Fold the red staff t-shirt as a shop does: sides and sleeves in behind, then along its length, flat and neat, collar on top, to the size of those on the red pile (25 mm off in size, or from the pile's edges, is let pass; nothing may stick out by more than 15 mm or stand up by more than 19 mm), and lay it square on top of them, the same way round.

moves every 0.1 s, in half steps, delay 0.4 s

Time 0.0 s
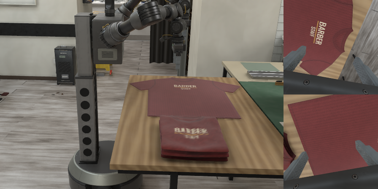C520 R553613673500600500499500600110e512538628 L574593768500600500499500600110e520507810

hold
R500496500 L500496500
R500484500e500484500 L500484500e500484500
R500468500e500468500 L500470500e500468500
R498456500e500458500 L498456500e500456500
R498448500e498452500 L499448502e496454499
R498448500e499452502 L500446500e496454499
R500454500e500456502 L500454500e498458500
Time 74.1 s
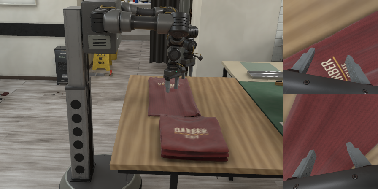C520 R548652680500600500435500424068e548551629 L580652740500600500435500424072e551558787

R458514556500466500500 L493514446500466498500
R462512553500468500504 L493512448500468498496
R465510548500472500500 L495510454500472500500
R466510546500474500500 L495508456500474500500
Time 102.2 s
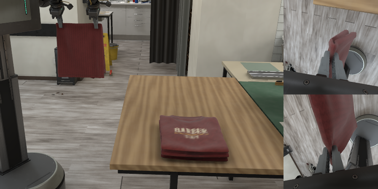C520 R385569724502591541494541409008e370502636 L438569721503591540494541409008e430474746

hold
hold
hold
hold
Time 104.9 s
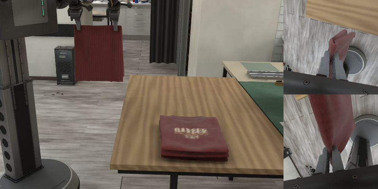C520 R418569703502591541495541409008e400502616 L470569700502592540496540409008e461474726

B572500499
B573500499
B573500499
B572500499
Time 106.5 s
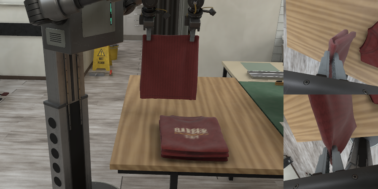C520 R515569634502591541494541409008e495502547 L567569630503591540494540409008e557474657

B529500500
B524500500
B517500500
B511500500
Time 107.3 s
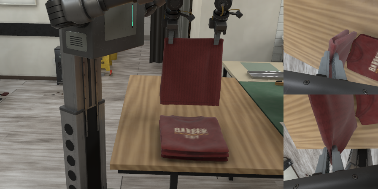C520 R538569617502591541493541409008e520502529 L590569613503591540494540409008e582474639

hold
hold
hold
hold
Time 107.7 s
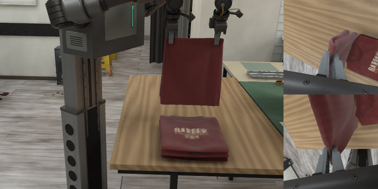C520 R537569617503591541493541409008e521502529 L590569614503592540494540409008e583474638

hold
hold
hold
hold
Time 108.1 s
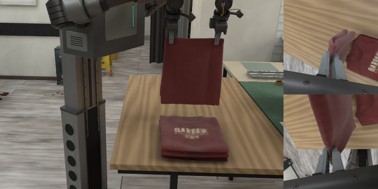C520 R538569617503591541493541409008e521502529 L590569613503591540494540409008e583474638

hold
hold
hold
hold
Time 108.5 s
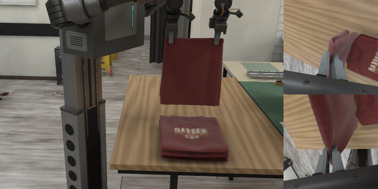C520 R538569617503591541493541409008e521502529 L590569614503592540494540409008e583474638

hold
hold
hold
hold
hold
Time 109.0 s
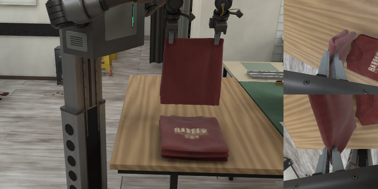C520 R538569617503591541493541409008e521502529 L590569613503592540494540409008e583474638

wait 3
R495514497500498500500 L496514501500498500500e500502494
R493528496500496500500 L494528501500496502500e506510490
R492534494500496500500 L494534501e509516487
R494532493 L495532497
R494530493 L495530495
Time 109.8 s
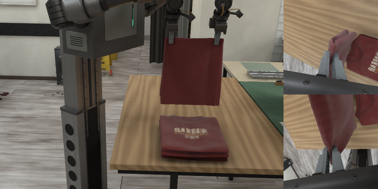C520 R538569617503591541494541409008e521502529 L590569613503592540494540409008e583474638

R496526493 L494526493
R496522493 L496522491
R497518488 L497518486
R497516480 L498516482
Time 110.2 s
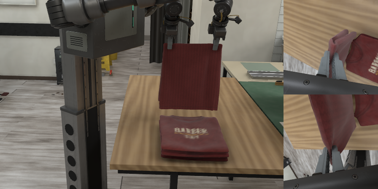C520 R536576616502591541496541409008e522506528 L589576613501591540496540409008e585477636

R498514474 L498514476
R497514470 L497514470
R496514466 L496514466
R497514464 L495514464
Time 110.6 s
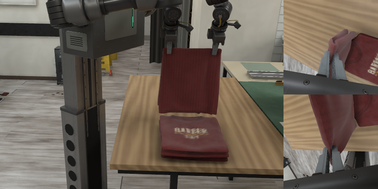C520 R536581614502591541496541409008e522510526 L588581611501591540496540409008e587480633

R497514464 L497514464
R497514466 L497514464
R497514466 L497514466
R498516468 L498514468
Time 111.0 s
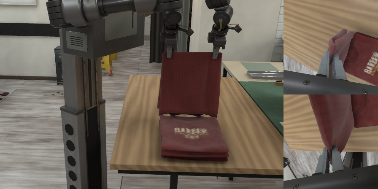C520 R535584607502591541496541409008e521512520 L588584605501591540496541409008e587483627

R498516468 L498516469
R497516470 L498518469
R498516469 L497518470
R498518469 L497518470
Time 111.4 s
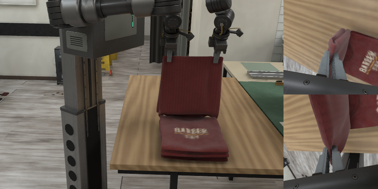C520 R535587600502591541496541409008e520514513 L587587597501591540496540409008e586486620

R497518470 L498516469
R497518470 L498518469
R498518469 L498518469
R498520469 L497520470
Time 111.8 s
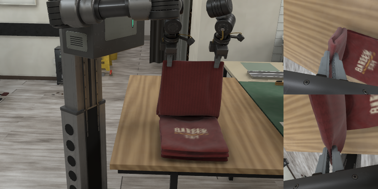C520 R534591593502591541495541409008e518517507 L587591591501591540496540409008e586490613

R498520474 L498518474
R498512484 L498512484
L499504494
hold
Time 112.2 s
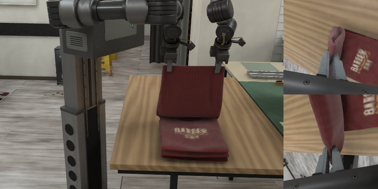C520 R534595587502591541495541409008e516520501 L587595585501591541496541409008e584493607

L500498502
hold
hold
hold
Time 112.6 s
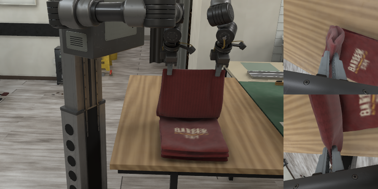C520 R534597584502591541495541409008e515522498 L586597581501591541496541409008e584496603

L500498498
hold
hold
hold
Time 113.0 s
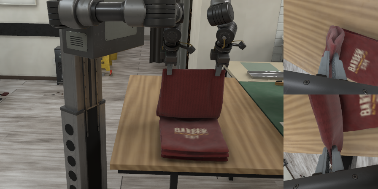C520 R534597584502591541495541409008e515522498 L587597582501592540496540409008e584496603

hold
hold
R499508488 L499508488e491504482
R498516476 L498518476
R498522468 L498522469
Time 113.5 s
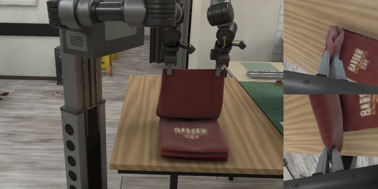C520 R534597584502591541495541409008e515522498 L587597581501592540496540409008e584496603

R498522468 L498522468
R498522469 L497522470
R497522472 L497522472
R498524474 L498522474
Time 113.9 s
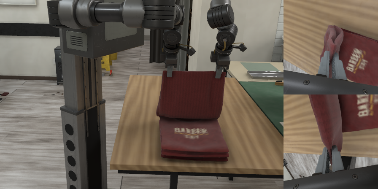C520 R534599581502591541496541409008e514523496 L586599578501591540496540409008e582497600

R499524471 L499524473
R499522471 L499524471
R499522471 L499524471
R498524474 L497524472
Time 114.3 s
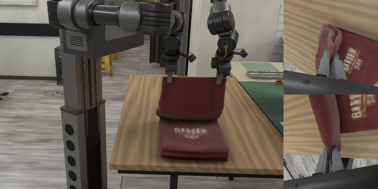C520 R533604575502591541495541409008e511527491 L586604572501591541496541409008e580502594

R498524474 L498524474
R498524474e485508481 L498524474
R498526474 L498524476
R499526473 L499524473
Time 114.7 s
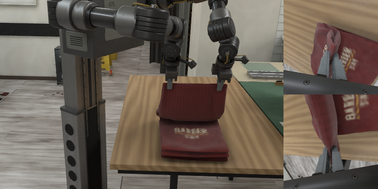C520 R533609569502591541496541409008e508531487 L586609566501591541496541409008e577507588

R498526474 L499526473
R498524474 L498526474
R498524478 L498524478
R499516488 L499514486
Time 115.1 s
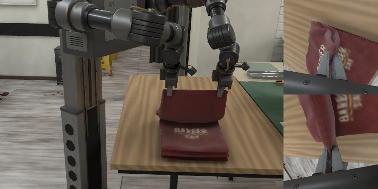C520 R533615563502591541495541409008e505533483 L586614561501591541496541409008e574513583

L499506496
R500498500
hold
hold
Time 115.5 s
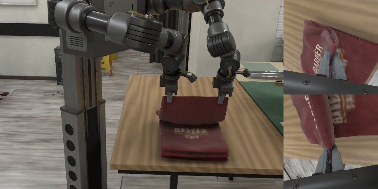C520 R532620558502591541496541409008e502537480 L585620555501591541496541409008e570520577

hold
hold
hold
R500500502 L500500502 B500500499
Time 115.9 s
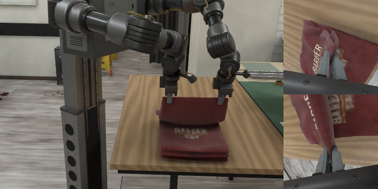C520 R532620558502591541495541409008e501537479 L585620555501591540496540409008e569520577

R503500503 L501500506 B500500497
R503500503500498500500 L501500506 B500500494
R501500504 L501498506502498500500 B500500492
R501498504500498500500 L502498508 B500500490
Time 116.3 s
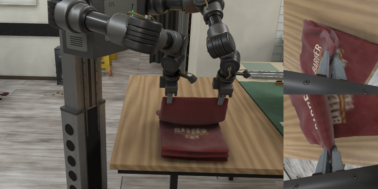C520 R532620558502591541495541409008e501537479 L585620555501591540496540409008e569520577

R504498507500498500500 L503500512500496500500 B500500488
R507500511500496500500 L506500517 B500500486
R507500513500494500500 L507498521500496500500 B500500485
R508500515500494500500 L508498525500494500500 B500500483
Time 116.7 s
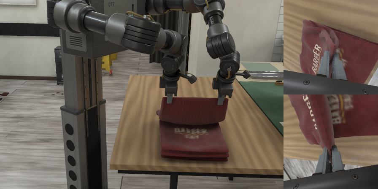C520 R532620557502591541495541409008e500537479 L585620554502591541495541409008e570520576

R508498516500494500500 L511500528500494500500 B500500482
R509500518500494500500 L512500530500494500500 B500500481
R511500520500494500500 L510500532500492500500 B500500480
R514500521500492500500 L513498534500492500500 B500500478
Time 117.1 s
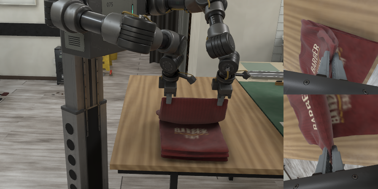C520 R532620556502591541494541409008e497537480 L584620552503591540493541409008e571519574

R514498521500492500500 L516498537502492500500 B500500477
R514498521500492498500 L516500539502492500500e525490527 B500500477
R514500523501492498500 L515500542500490500500e528490530 B500500477
R515500525502492500500 L517498541500490500500 B500500476
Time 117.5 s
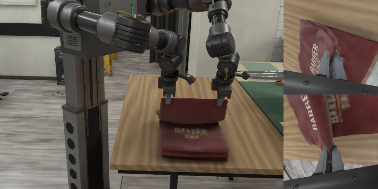C520 R531620556503591540493541409008e494537481 L584620551503592540493540409008e575518573

R515500527500490500500 L517498543500490502500 B500500476
R517498527500490500500 L517500543500492502500 B500500476
R517500527500490500500 L518500545500492500500 B500500476
R515500527500492500500 L517500543500490500500 B500500477
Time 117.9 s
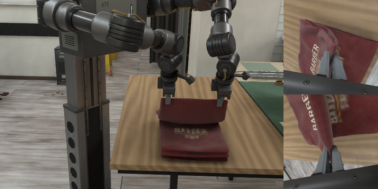C520 R531620555504591541492541409008e489537483 L583620550504591540493541409008e579516570

R515500525500492500500 L517498543502490500500 B500500478
R515498525500490500500 L515498544502490500500 B500500478
R515498525500490500500 L515498542500490500500 B500500479
R514500523500492500500 L516500539500492500500 B500500480
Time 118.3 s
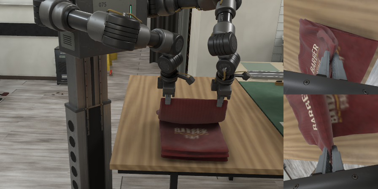C520 R531620555504591541492541409008e485537486 L583620550504592540491540409008e584515568

R514500523500492500500 L516500539500492500500 B500500482
R514500521500492500500 L516500537500492500500 B500500483
R513500519500492500500 L513498534500492500500 B500500485
R511500518500494500500 L512498530502494501500 B500500486
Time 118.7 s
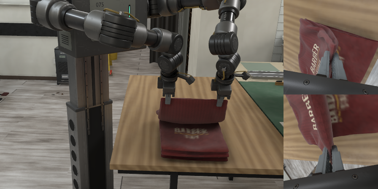C520 R531620555503591540492541409008e483536490 L583620550503591540492540409008e588514567

R508498516500494500500 L511500528502494500500e513496517 B500500488
R508498515500494500500 L509500527500494500500e513492519 B500500490
R507500513 L508498523500496500500 B500500492
R507500513500496500500 L507498519500496500500 B500500494
